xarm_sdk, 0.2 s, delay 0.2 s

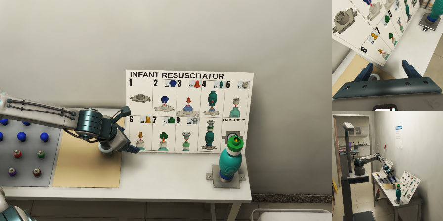R 494 -221 121, 33 -44 -83, -83 -56 -3, 85. Camera -250 -292 1188, 63 -4 -77, -2 -100 4
arm.set_servo_cartesian([493.8, -220.5, 120.6, -178.1, -33.5, -56.8])
arm.set_gripper_position(654)

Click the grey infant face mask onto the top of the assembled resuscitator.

arm.set_servo_cartesian([510.4, -136.8, 78.3, -178.5, -41.3, -53.4])
